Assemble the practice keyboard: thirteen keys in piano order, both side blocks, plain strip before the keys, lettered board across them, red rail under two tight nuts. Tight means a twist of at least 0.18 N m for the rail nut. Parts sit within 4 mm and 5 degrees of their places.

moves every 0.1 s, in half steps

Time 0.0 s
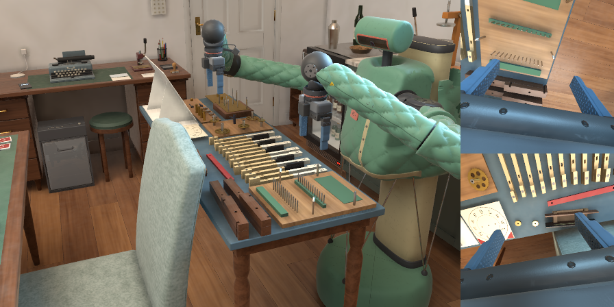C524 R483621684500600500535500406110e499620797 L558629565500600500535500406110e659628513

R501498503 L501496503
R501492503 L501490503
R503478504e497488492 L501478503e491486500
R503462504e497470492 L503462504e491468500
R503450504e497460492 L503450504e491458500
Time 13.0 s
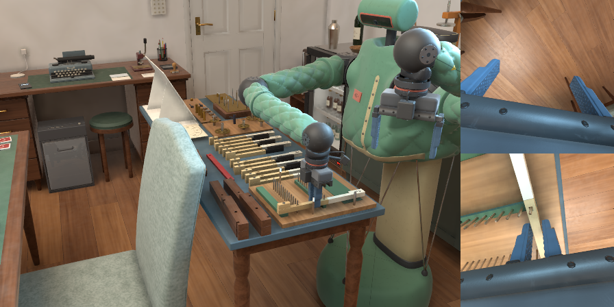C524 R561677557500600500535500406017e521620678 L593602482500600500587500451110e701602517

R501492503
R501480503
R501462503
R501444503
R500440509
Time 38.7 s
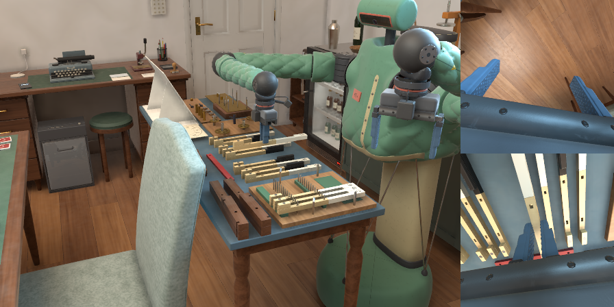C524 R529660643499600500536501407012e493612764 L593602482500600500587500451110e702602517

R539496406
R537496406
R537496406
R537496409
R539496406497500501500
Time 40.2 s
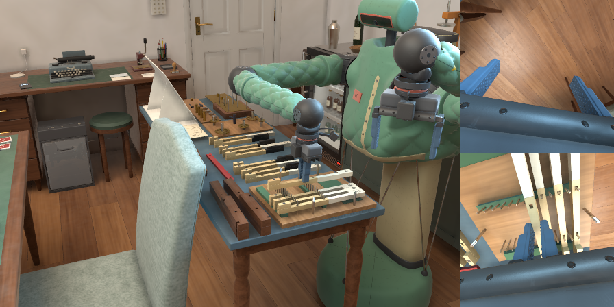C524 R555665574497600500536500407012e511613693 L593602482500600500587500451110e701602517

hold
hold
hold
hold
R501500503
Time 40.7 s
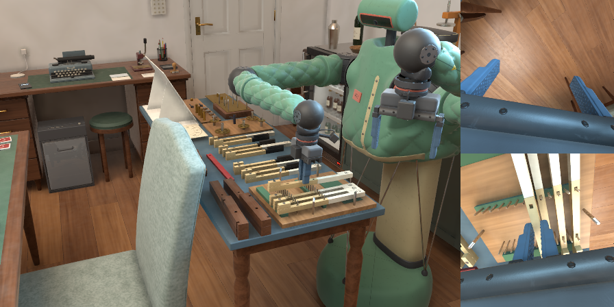C524 R555665573497600499536500407012e511613693 L593602482500600500587500451110e701602517

R501502503
R501504503
R501506503
R501508503
R501508503501500498500
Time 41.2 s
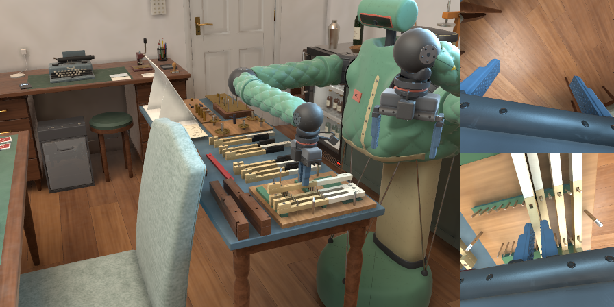C524 R554668573497600499536500407012e511614693 L593602482500600500587500451110e701602517

R501508503501500494500
R499508502502500492500
R499508502504500493500
R501506503
R501508503
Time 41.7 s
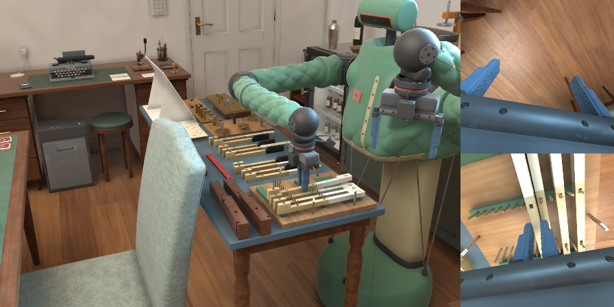C524 R554671573503600502536500407012e511618692 L593602482500600500587500451110e701602517

R501508503
R501508503
R501506503
R502506501497500505500
R504502502496500507500
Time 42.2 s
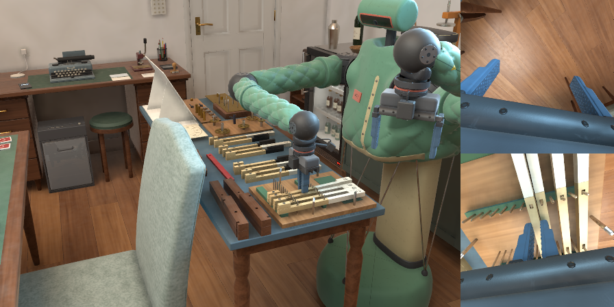C524 R554673573501600501536500407012e511619692 L593602482500600500587500451110e701602517

hold
R501496503
hold
hold
R503496504500500500514
R503496504500500500505
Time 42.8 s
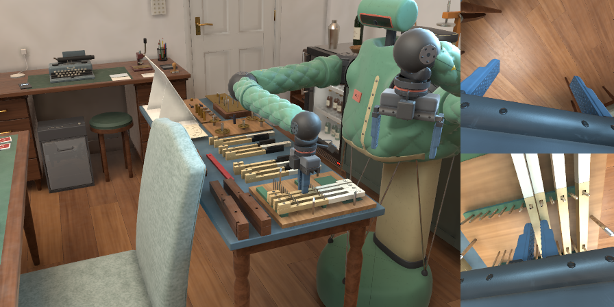C524 R554674573500600500536500407012e511618692 L593602482500600500587500451110e701602517

hold
hold
R501492503
R501482503
R498470513
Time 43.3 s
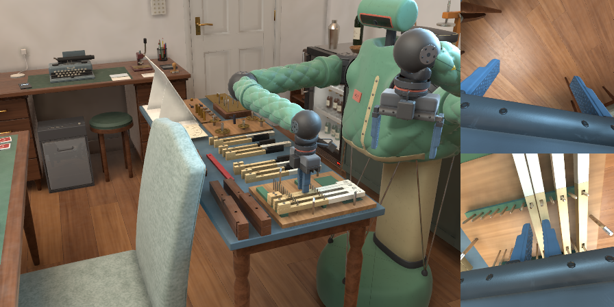C524 R554672573500600500536500407017e511618693 L593602482500600500587500451110e701602517

R492456534
R483454556500500500509
R474464577
R472480589
R471490593
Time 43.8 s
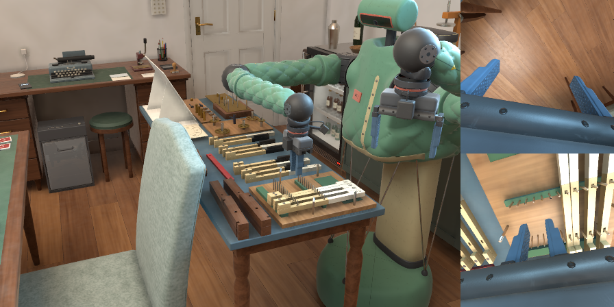C524 R549663589500600500536500407026e504613707 L593602482500600500587500451110e701602517

R469496596
R471498595
R472504594
R471514593
R474530581
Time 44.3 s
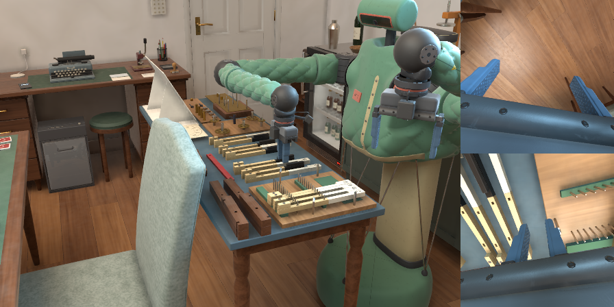C524 R542664612500600500536500407026e496615733 L593602482500600500587500451110e702602517

R482546562
R490546537
R495536518
R501522507
R501508503
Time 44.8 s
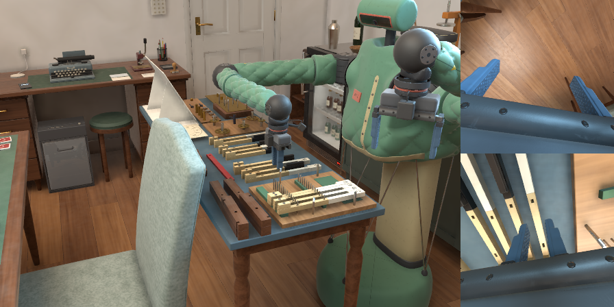C524 R539675624500600500536500407026e494621742 L593602482500600500587500451110e702602517

hold
hold
hold
R501502503
R501508503
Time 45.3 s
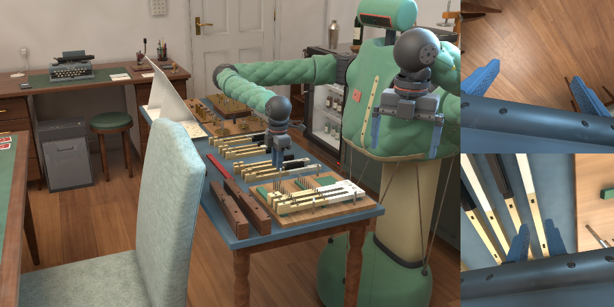C524 R538676624500600500536500407026e494621742 L593602482500600500587500451110e701602517

R502516501
R502522501
R501524503
R501524503
R501520503
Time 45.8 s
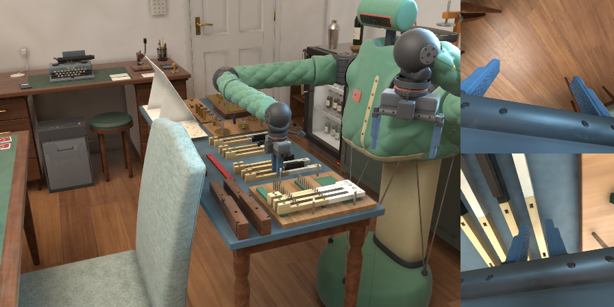C524 R538682624500600500536500407026e494625742 L593602482500600500587500451110e701602517

R501512503
R501504503
hold
R501496503500500500474
hold
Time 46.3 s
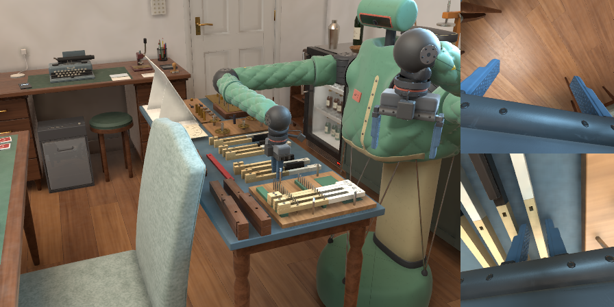C524 R538684624500600500536500407026e494626742 L593602482500600500587500451110e701602517

hold
hold
hold
hold
R502486501
R502472501
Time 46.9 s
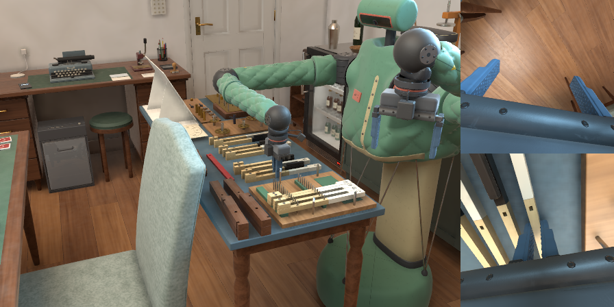C524 R538684624500600500536500407012e494626742 L593602482500600500587500451110e701602517

R503450499e500474491
R505434496e501462485
R510424476
R517426453
R523442433
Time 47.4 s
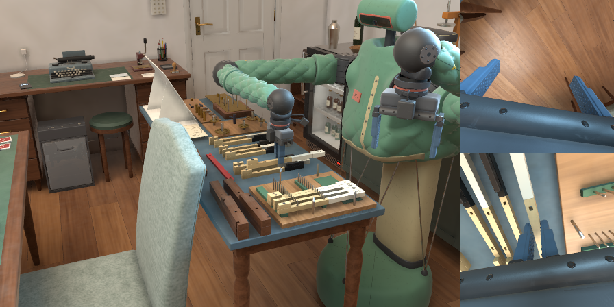C524 R540667618500600500536500407012e495615735 L593602482500600500587500451110e702602517

R528462420
R531480413
R530492414
R531498413497500501500
R530502414
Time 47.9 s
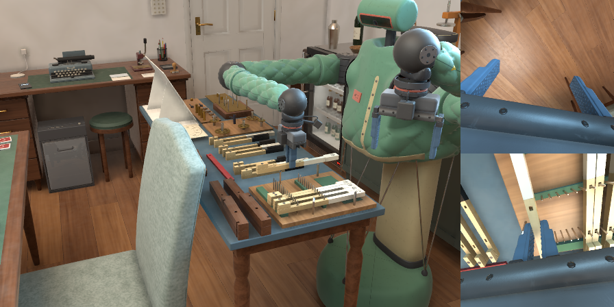C524 R547662596500600501536501407012e502613712 L593602482500600500587500451110e701602517

R527508424
R521514437
R512518463
R506518488
R502510501
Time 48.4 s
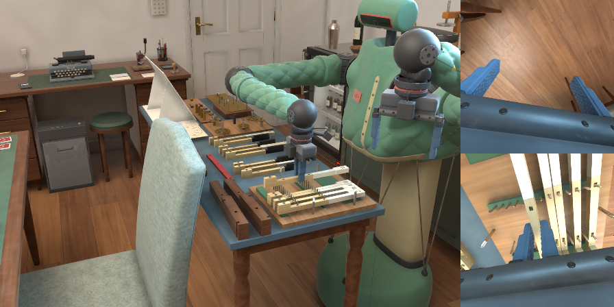C524 R552667580500600500536500407012e508615699 L593602482500600500587500451110e701602517

hold
hold
hold
hold
R501500503
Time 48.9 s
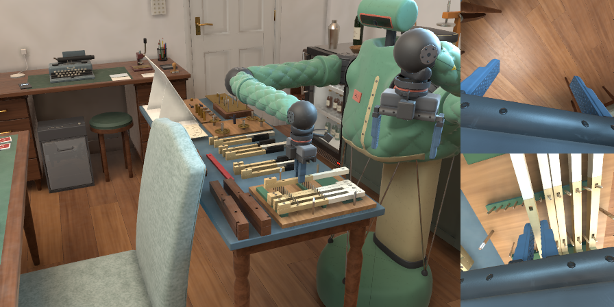C524 R552668580500600500536500407012e508615698 L593602482500600500587500451110e701602517

R501502503
R501504503
R501504503
R501506503
R501506503
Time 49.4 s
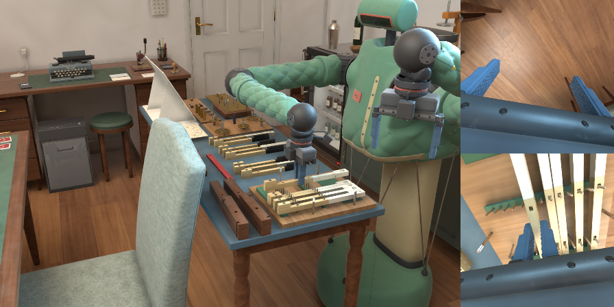C524 R552670580500600500536500407012e508616699 L593602482500600500587500451110e701602517

R501506503501500498500
R501506503502500496500
R501506503502498496500
R503506504500498496500
R503508504
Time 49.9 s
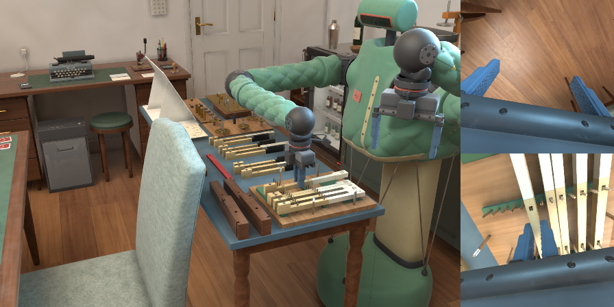C524 R552672580503600501536500407012e508619699 L593602482500600500587500451110e701602517

R501508503
R501506503
R501506503
R501506503499500502500
R502506501
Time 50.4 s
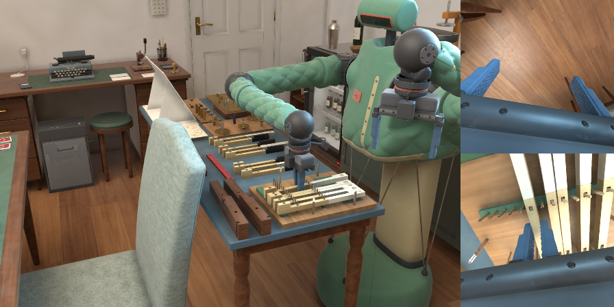C524 R552675580503600501536500407012e508620699 L593602482500600500587500451110e701602517

R502506501500502504500
R501506503497502505500
R501502503
R501498503499500502500
hold
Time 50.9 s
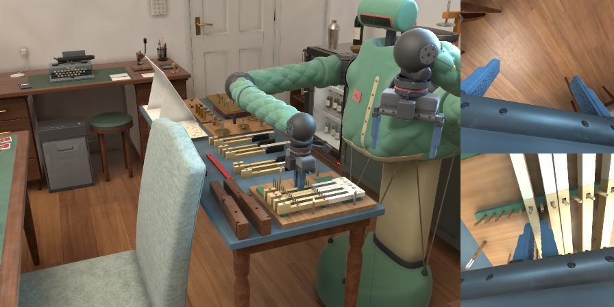C524 R552677580500600500536500407012e508620699 L593602482500600500587500451110e701602517

hold
R501498503500500500514
R501498503500500500505
hold
hold
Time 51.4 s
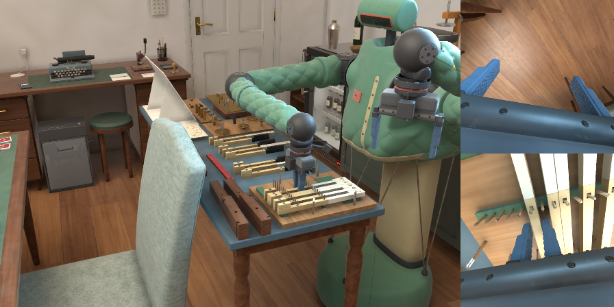C524 R552677580500600500536500407017e508620699 L593602482500600500587500451110e701602517

R502494501
R501482503
R501468507
R495450522
R486436540
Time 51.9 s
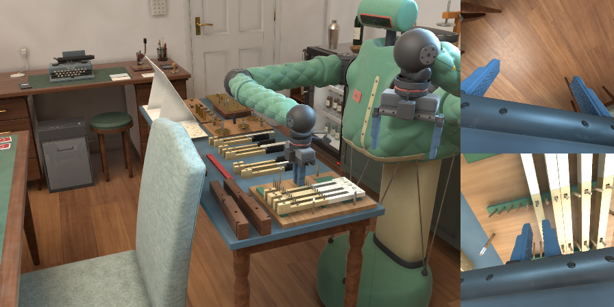C524 R551669582500600500536500407017e507617700 L593602482500600500587500451110e701602517

R474446568
R467466591500500500509
R462484604
R462492604
R463496603
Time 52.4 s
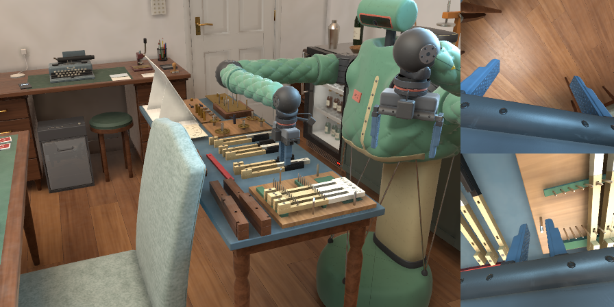C524 R542663607500600499536500407026e498613723 L593602482500600500587500451110e701602517

R462498604
R462500606
R462498606
R462498604
R461498603
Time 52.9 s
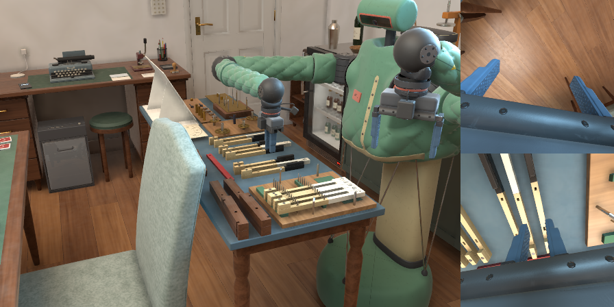C524 R532663636500600499536500407026e493614753 L593602482500600500587500451110e701602517

R461498603e496506604
R462498604e502504602
R462498604e506504606
R463498603e512504605
R462498606
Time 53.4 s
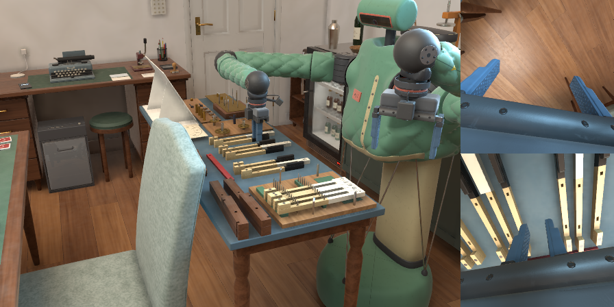C524 R521663664500600499536500407026e495615784 L593602482500600500587500451110e702602517

R462496602
R463496603
R463498603e531502601
R462498606
R462500604
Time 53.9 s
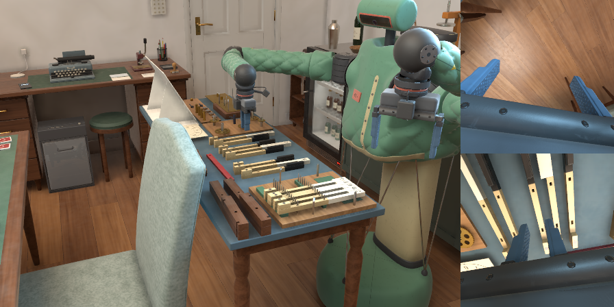C524 R511663692500600499536500407026e504616815 L593602482500600500587500451110e701602517

R463506603
R462516600
R468536585e541514570
R476552564
R489546535
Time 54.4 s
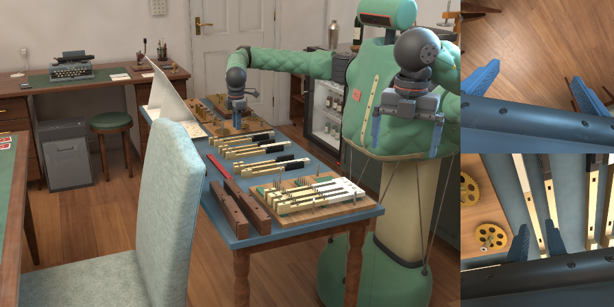C524 R503672714500600500536500407026e517620838 L593602482500600500587500451110e702602517

R497534514
R501516503500498500500
hold
hold
hold
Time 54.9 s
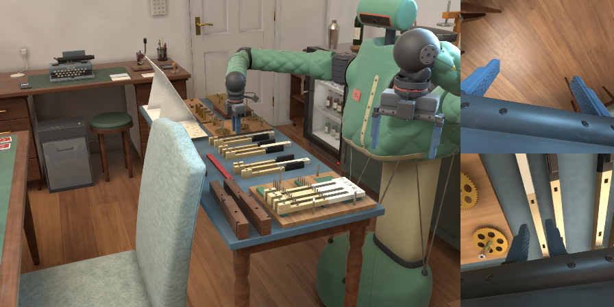C524 R503676714500600500536500407026e518622840 L592602482500600500587500451110e701602517

R499504502
R499510502
R499516502
R501522503
R502526501
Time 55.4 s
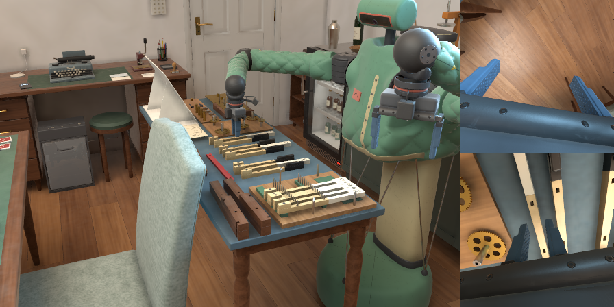C524 R502680714500600500536500407026e518624840 L593602482500600500587500451110e701602517

R501526503
R501518503
R501512503
R502506501
hold
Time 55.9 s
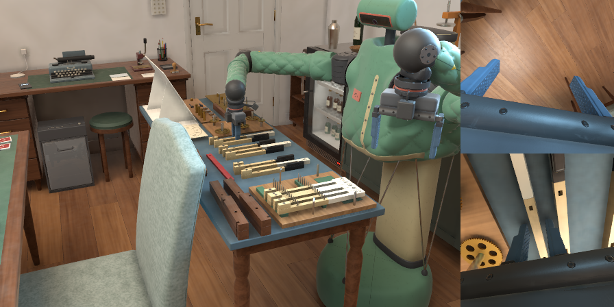C524 R502684714500600500536500407026e518626840 L593602482500600500587500451110e702602517

hold
R501498503500500500474
hold
hold
hold
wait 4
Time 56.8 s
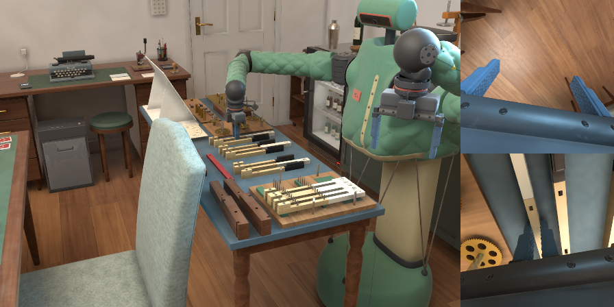C524 R502685714500600500536500407012e518626840 L593602482500600500587500451110e702602517

R501484503
R502468501
R506444492e488476487
R510424480
R516418459
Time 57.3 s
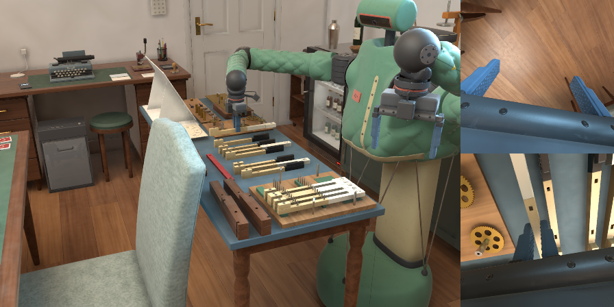C524 R504671711500600500536500407012e516621838 L593602482500600500587500451110e701602517

R525428438
R533452422
R537470411e449484402
R538486407e452488397
R540494404e454496387
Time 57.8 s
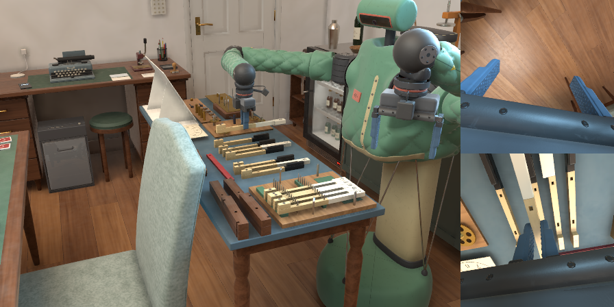C524 R512662687500600500536500407012e504615816 L592602482500600500587500451110e701602517

R541498402e458504384
R538498403e464504385
R538498403e470502383
R539496406e477496383
R539498406
